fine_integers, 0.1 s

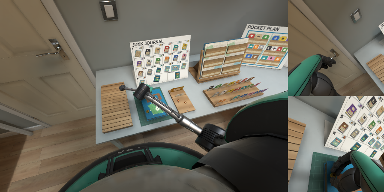R 447 -107 19, 0 2 -100, 90 -45 -1, 8, tips 14 35 124, 24 59 125, 6 58 124, -10 42 56, -22 42 51. L 405 274 507, 0 0 -100, -100 0 0, 96, tips 15 12 123, 21 -106 124, 4 -106 125, -13 -107 122, -28 -104 102. Base. Head -14 54. Camera 82 -18 579, 54 -14 -83, -25 -97 1
44749,-10700,1874,-26589,-16460,-169,817,1444,3535,12365,2365,5902,12507,579,5804,12431,-979,4244,5594,-2210,4211,5074,40547,27415,50736,-22213,22213,26,9600,1506,1199,12309,2110,-10568,12423,398,-10622,12529,-1254,-10689,12155,-2814,-10438,10221,0,0,0,-2486,9472

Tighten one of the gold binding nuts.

44793,-10652,1719,-29752,-10105,-19,0,1735,4592,12063,2258,5320,12279,578,5414,12235,-992,4211,5599,-2154,4139,5090,40650,27414,50689,-22219,22219,30,9600,1506,1199,12309,2110,-10568,12423,398,-10622,12529,-1255,-10689,12155,-2814,-10438,10221,-8,-5,1,-2486,9472
